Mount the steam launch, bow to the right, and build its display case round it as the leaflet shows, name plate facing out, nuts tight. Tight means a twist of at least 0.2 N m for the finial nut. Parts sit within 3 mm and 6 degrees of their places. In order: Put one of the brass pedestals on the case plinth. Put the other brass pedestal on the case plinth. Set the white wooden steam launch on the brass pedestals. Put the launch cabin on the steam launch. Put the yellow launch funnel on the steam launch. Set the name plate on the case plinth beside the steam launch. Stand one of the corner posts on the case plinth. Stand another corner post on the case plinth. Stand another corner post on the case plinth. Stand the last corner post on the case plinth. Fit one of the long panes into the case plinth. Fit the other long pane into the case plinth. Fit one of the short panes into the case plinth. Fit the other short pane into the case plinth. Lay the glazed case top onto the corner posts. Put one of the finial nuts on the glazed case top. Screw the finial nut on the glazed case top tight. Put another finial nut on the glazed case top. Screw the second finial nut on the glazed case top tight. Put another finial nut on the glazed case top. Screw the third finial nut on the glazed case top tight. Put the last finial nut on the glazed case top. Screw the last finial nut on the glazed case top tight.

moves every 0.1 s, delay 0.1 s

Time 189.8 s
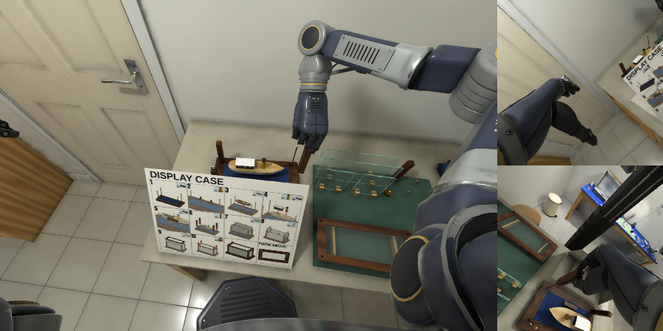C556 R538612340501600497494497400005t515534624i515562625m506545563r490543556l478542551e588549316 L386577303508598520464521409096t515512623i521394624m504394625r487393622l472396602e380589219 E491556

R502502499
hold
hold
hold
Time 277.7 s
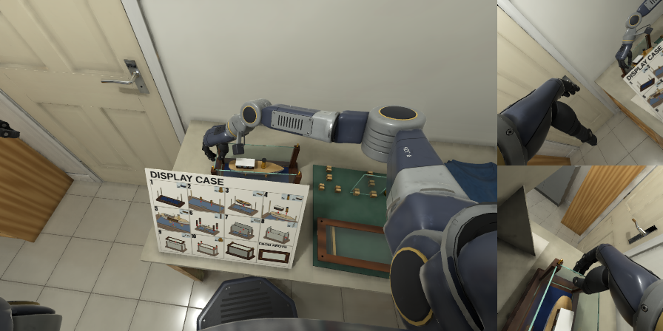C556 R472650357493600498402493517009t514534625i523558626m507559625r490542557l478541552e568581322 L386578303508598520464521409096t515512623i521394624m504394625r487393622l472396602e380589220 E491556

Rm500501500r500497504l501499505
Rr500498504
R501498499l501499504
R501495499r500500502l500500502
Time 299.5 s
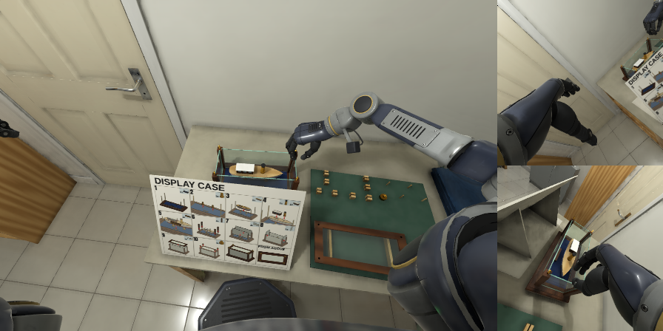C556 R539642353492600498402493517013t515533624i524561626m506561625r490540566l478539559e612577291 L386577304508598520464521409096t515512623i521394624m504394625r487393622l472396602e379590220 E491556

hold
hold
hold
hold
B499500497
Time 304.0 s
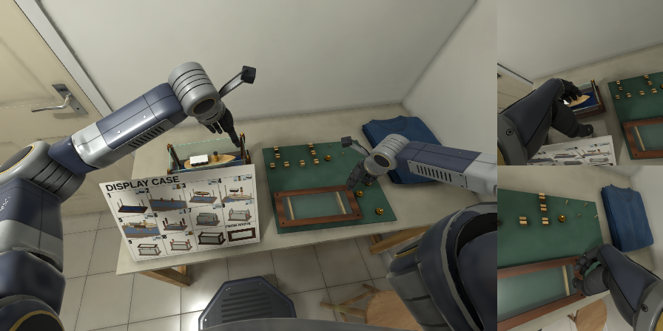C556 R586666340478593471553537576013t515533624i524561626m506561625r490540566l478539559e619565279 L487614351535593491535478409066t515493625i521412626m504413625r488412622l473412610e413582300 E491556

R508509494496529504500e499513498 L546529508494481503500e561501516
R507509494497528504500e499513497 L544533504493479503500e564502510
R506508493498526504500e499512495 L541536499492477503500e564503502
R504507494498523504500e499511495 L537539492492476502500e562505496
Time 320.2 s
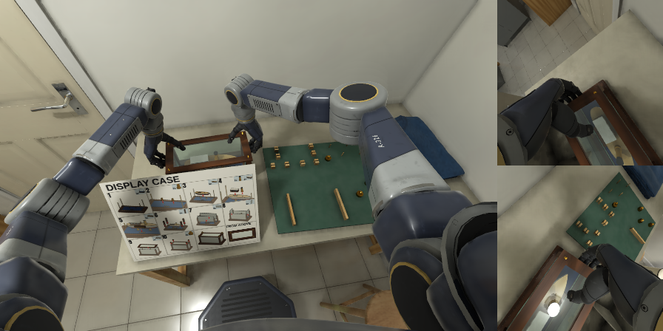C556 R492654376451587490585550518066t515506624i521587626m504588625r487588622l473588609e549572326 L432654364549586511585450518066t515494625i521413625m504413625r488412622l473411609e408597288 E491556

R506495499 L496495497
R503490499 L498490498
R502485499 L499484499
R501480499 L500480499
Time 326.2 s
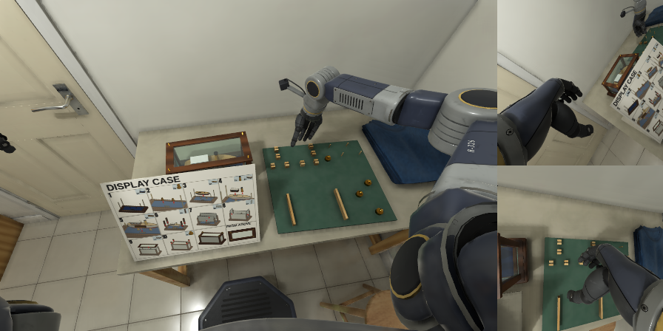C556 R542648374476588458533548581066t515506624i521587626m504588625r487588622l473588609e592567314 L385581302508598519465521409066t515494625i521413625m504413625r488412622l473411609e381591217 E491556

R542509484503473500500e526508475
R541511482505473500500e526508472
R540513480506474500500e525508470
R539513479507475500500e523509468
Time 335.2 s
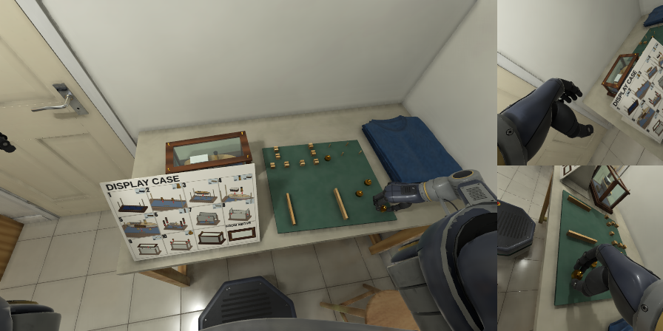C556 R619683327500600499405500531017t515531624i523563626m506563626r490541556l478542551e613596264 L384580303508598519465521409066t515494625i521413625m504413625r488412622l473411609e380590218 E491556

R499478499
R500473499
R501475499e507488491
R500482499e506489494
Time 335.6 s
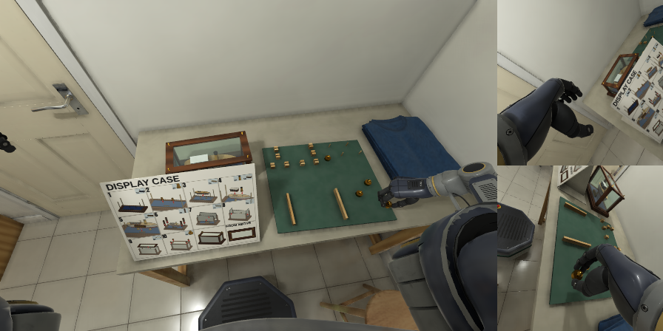C556 R619673327501600500405501531017t515531624i523563626m506563626r490543556l478542551e615593260 L384580302508598519465521409066t515494625i521413625m504413625r488412622l473411609e380590218 E491556

R500490499
hold
hold
hold
B502503505
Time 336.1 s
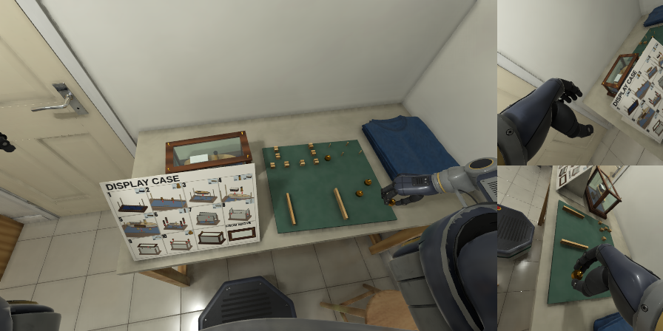C556 R619669327500600499405501531017t515531624i523563626m506563626r490543556l478542551e617590258 L384580303508598519465521409066t515494625i521413625m504413625r488412622l473411609e380590218 E491556

B509510518
B518520535
B526529549
B530534558
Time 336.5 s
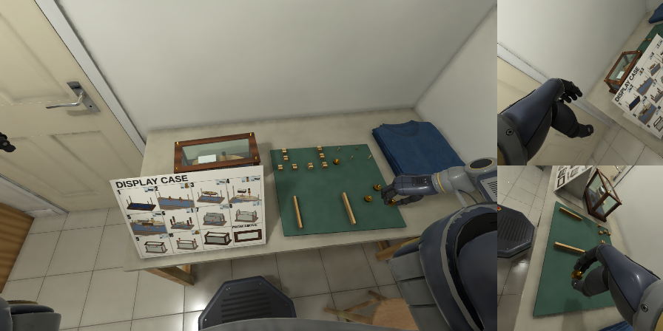C556 R618670327499600500405500532017t515531624i523563626m506563626r490543556l478542551e612590263 L384579303507598520464521409066t515494625i521413625m504413625r488412622l473411609e376590218 E491556

B529535559
B526531552
B520523539
B510512521
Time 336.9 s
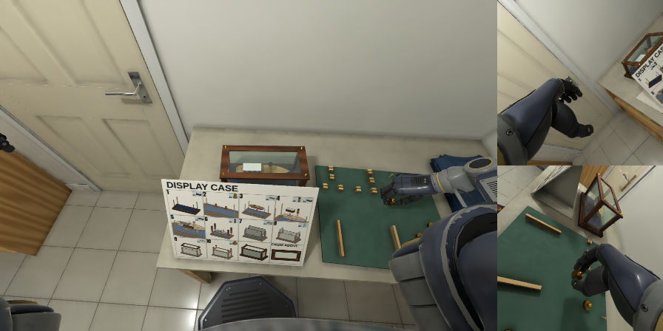C557 R619669326501600499405501531017t515531624i523563626m506563626r490543556l478542551e616590260 L384581302508598519465521409066t515494625i521413625m504413625r488412622l473411609e380590215 E491556

hold
hold
R502501500
hold
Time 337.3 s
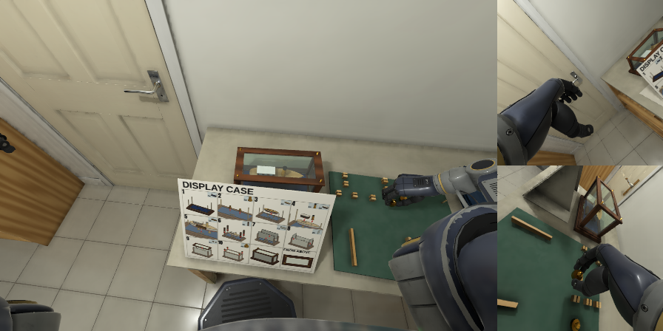C556 R620669326500600499405500532017t515531624i523563626m506563626r490543556l478542551e617590258 L385580302508598520465521409066t515494625i521413625m504413625r488412622l473411609e381590218 E492556

hold
hold
hold
hold
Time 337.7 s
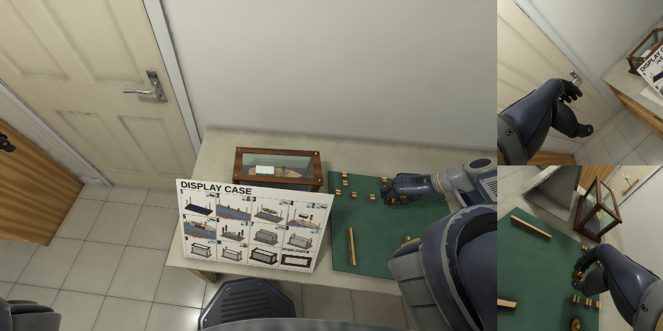C556 R619669327500600499405501531017t515531624i523563626m506563626r490543556l478542551e617590258 L385580303508598519465521409066t515494625i521413625m504413625r488412622l473411609e381590218 E491556

hold
hold
R493496503
R485491507
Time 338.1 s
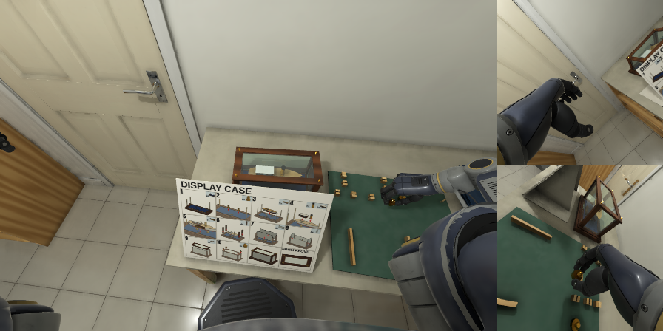C556 R619669327500600499405500531017t515531624i523563626m506563626r490543556l478542551e617590258 L384580302507598520465521409066t515494625i521413625m504413625r488412622l473411609e380590218 E491556

R475485512500499500500
R465480516500498500500
R458476519500498501500e503492507
R453473520499498501500t500510498e504489512
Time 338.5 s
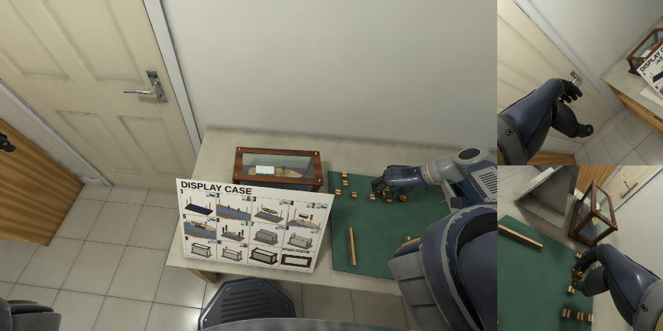C556 R611665331500600499405500530017t515531624i523563626m506563626r490543556l478542551e618589258 L384580303508598519465521409066t515494625i521413625m504413625r488412622l473411609e380590218 E491556

R451473520499497501500e502490517
R449475519499497501500e500492520
R448477518499497501500e499492522
R447479516499496501500e497494526
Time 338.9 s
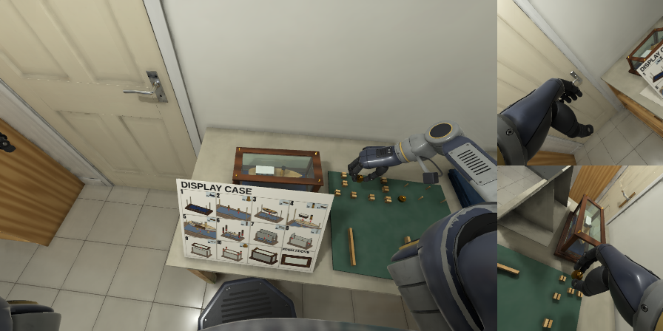C556 R590653340499600498404500526018t514530625i523563626m506563626r490543556l478542551e619584265 L384580303508598519465521409066t515494625i521413625m504413625r488412622l473411609e380590218 E491556

R446482515499496502500e494495529
R445486515500496502500e491496532
R444490515500496501500e487498535
R443493515500496501500e483500537
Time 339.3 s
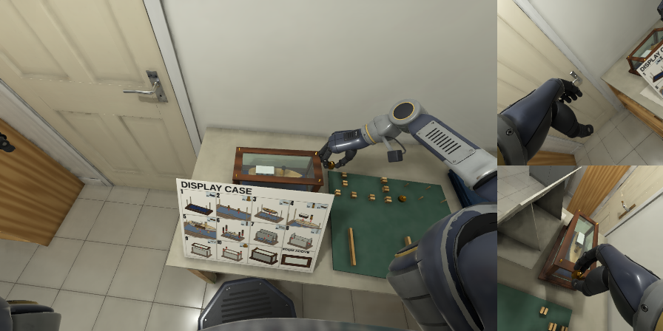C556 R565645348498600495402499521018t514530625i523563626m506563626r490543556l478542551e616582278 L385580302508598519465521409066t515494625i521413625m504413625r488412622l473411609e380590218 E491556

R443495515501496501500e480500537
R444497515501496501500e476500538
R444499515501497501500e472501537
R444500516501497501500e468501537
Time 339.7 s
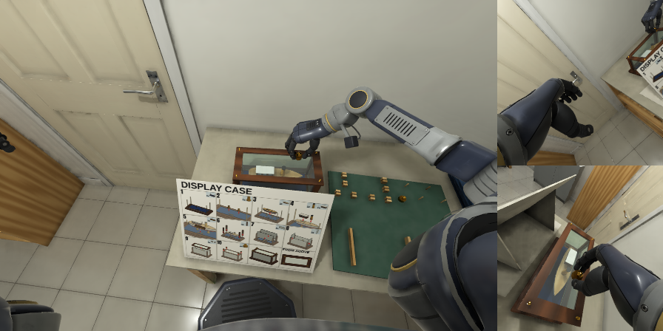C556 R536642355497600495401498513018t514530625i523563626m506563626r490543556l478542551e607581295 L385580302508598519465521409066t515494625i521413625m504413625r488412622l473411609e381590218 E491556

R444500517501497501500e463502536
R444500517501497501500e460501533
R446502516e458500530
R450503515501498500500e457500525
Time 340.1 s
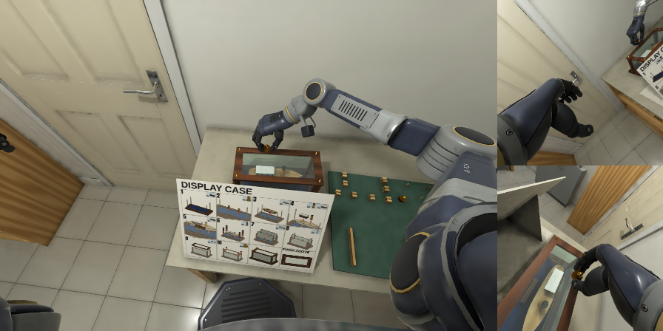C556 R511643363497600495400497509018t514530625i523563626m506563626r490543556l478542551e591581311 L385580302508598519465521409066t515494625i521413625m504413625r488412622l473411609e381590217 E491556

R461506512t502510497i500495498e463503517
R473509508501499501500e472505510
R487509504
R497506501t501509498i499497499m500495498
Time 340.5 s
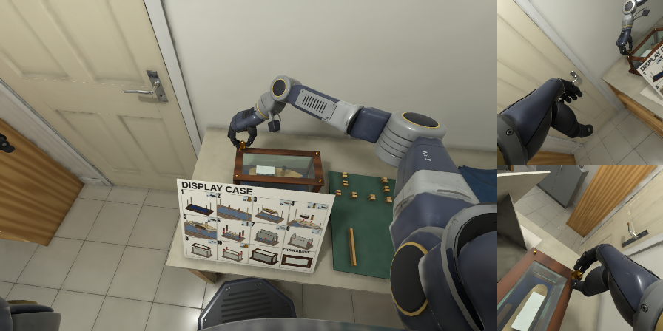C556 R493646369497600496400497506017t515530625i524562625m506563626r490543556l478542551e575582319 L385580302508598519465521409066t515494625i521413625m504413625r488412622l473411609e381590217 E491556

R501503499t501508498m500496498
Rt501507498r500500501
Rl501500501
hold
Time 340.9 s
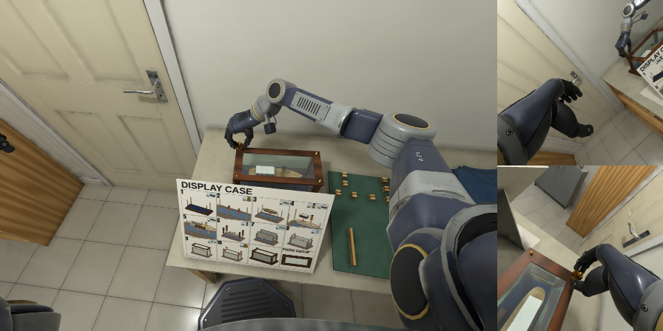C556 R491648369496600496400497506018t515530625i524563625m506563625r490543556l478542551e573583319 L385580302508598520465521409066t515494625i521413625m504413625r488412622l473411609e381590217 E491556

hold
R501500499
hold
R502500499501500500500
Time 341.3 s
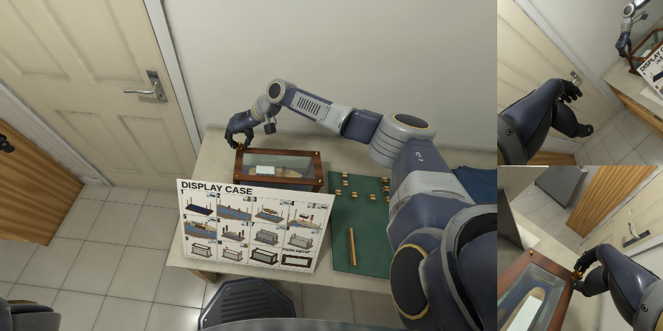C556 R491648369496600496400497506018t515530625i524563625m506563625r490543557l479542552e573583319 L385580302508598519465521409066t515494625i521413625m504413625r488412622l473411609e381590217 E491556

R502501499
R501502499
R501501499501500499500
R501501499
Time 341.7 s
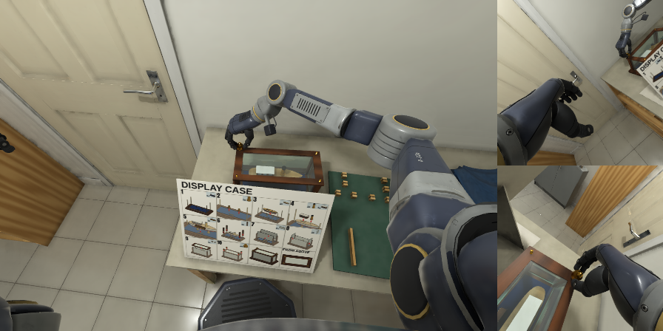C556 R491649369497600497400497506018t515530625i524563625m506563625r490543557l479542552e573584319 L385580302508598519465521409066t515494625i521413625m504413625r488412622l473411609e381590217 E491556

R501502499
R501503498
R501503499
R501503499
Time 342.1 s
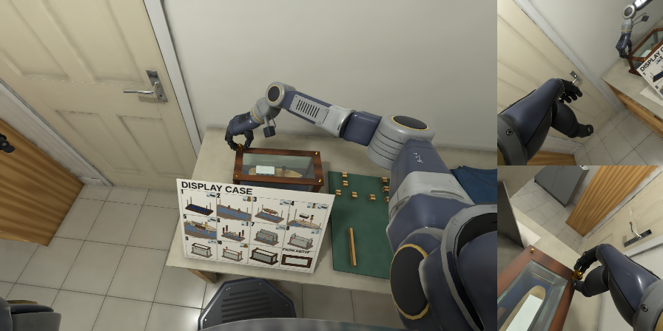C556 R491650369497600498400498506018t515530625i524563625m506563625r490543557l479542552e573584319 L385580302508598519465521409066t515494625i521413625m504413625r488412622l473411609e381590217 E491556

R501502499
R501501499
R501501499
hold
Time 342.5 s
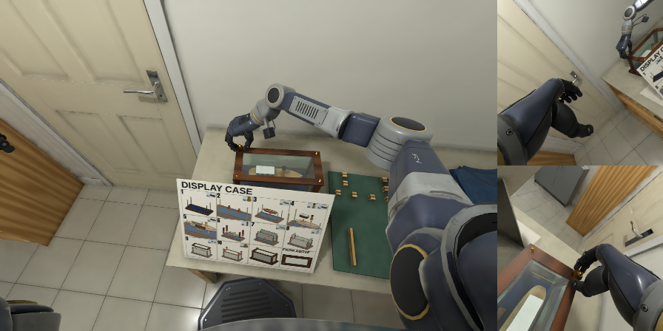C556 R491651369497600498400498506018t516530625i524563625m506563625r490543557l479542552e573585319 L385580302508598519465521409066t515494625i521413625m504413625r488412622l473411609e381590217 E491556

hold
Rt499506499i500498499m500497499
Rt500502500i500499500m500499500
Rt500499500i500501500m500501500
Rt500498500i500502500m500502500
Rt500497500i500504500m500503500
Rt500496500i500504500m500504500
Rt500495500i500505500m500505500r500500503l500499502
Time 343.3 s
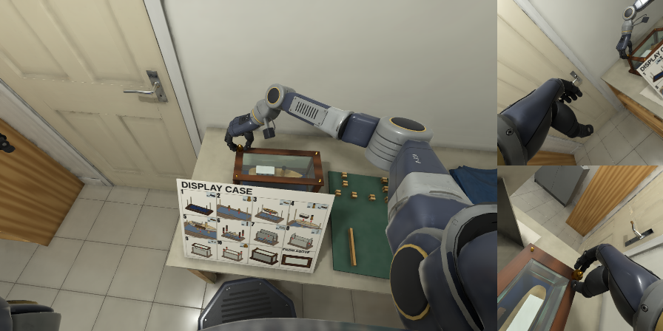C556 R491652369498600498400498506023t515527625i524565625m506565625r490543557l479542552e573585319 L385580302508598519465521409066t515494625i521413625m504413625r488412622l473411609e381590217 E491556

Rm500504500r500498506l501497503
Rr500499504l500499503
Rr500500503l500499502
Rr500500502l500500502
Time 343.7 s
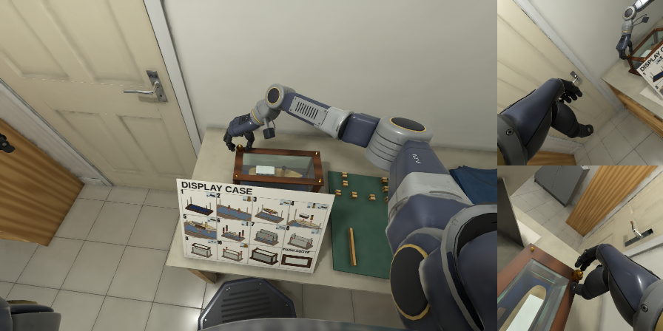C556 R491652369497600498400498506033t515523625i524570625m507571625r490542562l478540555e573585319 L385580302508598519465521409066t515494625i521413625m504413625r488412622l473411609e381590217 E491556

R501497499r500500502
R501494499t500502500i500499500m500499500r500500502l500500502
R502491499r500500502
R502491499500496500500t500504500i500497500m500496500r500499502l501499502
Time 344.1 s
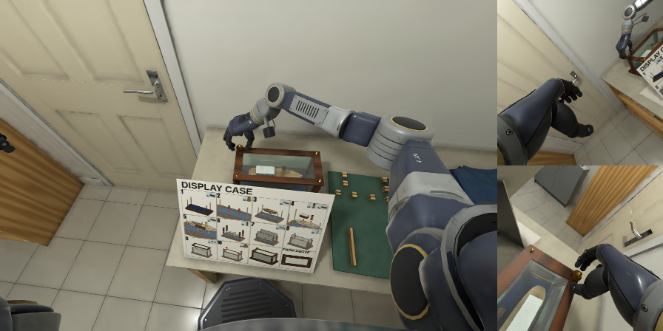C556 R491650369497600498400498506031t515523625i524570625m507570625r490542564l478540558e573585319 L385580302508598519465521409066t515494625i521413625m504413625r488412622l473411609e381590217 E491556

R502494498501478499500t500506499i499498500m500498500e480494509
R501498498503462498500t500504500i500497500m500497500r500499501e461492514
R500501498502471499500t500505500i500495500m500495500
R500503499m500495500
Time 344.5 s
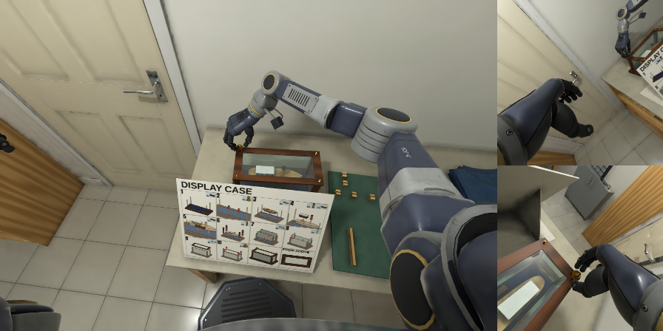C556 R491648369500600500405500470023t515529624i524567625m506567625r490541566l479539559e565582322 L385580302508598519465521409066t515494625i521413625m504413625r488412622l473411609e381590217 E491556

R501506498500501500500t500505500i500495500m500495500
R502507498500507500500t500501500i500499500m500499500
R503506499500523499500t500507498i499498499m500498499r500500499
R502505499500539499500m500497499r500500497l500501498e537501490
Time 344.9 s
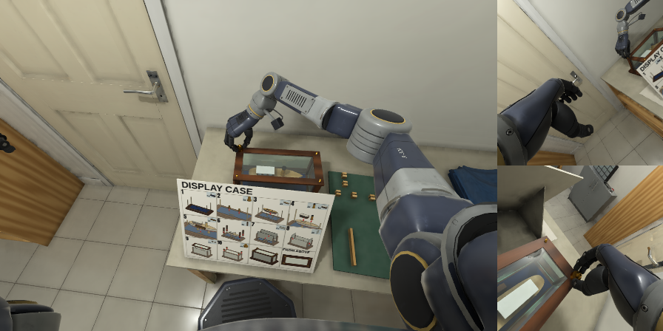C556 R491650369500600500403500475017t515531625i524562625m506563625r490540566l479539559e563583322 L385580302508598520465521409066t515494625i521413625m504413625r488412622l473411609e381590217 E491556

R501503498500540500500i499497499e534491493
R501502498500535500500t502508498m500494498r500500497l500500498
R501502499500531500500t503509497i499496499r500500497l500500498
R501503498500530500500t503511497m499493497l500501498e506475504
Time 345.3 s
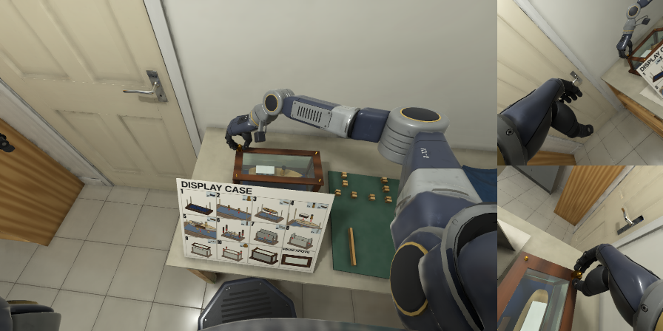C556 R491650369501600500405501531016t514532624i524562625m507564625r490540563l479539557e576580320 L385580302508598520465521409066t515494625i521413625m504413625r488412622l473411609e381590218 E491556

R501503498500529500500t502512497i499495499r500501497l501501498e500480505
R501503497500527501500e500497501
R500503498500526501500t501514496i499494498m500493497r500501498l500501498e500516496
R500503498500530500500t502515495i499493498m500492497r500501498e497535491
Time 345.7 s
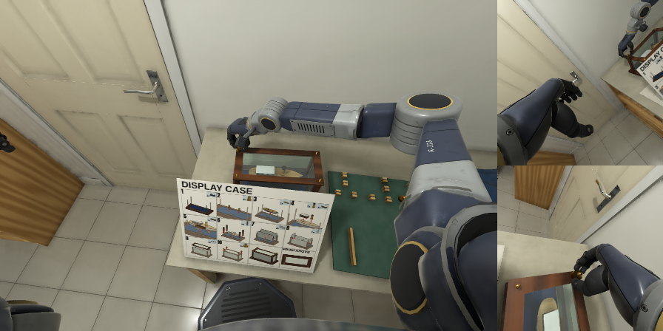C556 R491650369500600500426500567016t515532624i523562625m506563625r490541560l479540554e578573321 L385580302508598520465521409066t515494625i521413625m504413625r488412622l473411609e381590218 E491556

R500502499500537500500e489549487
R500502499500543500500t503516495m500491497r500501498l500501498
R500502500501548500500
R500503500501551500500
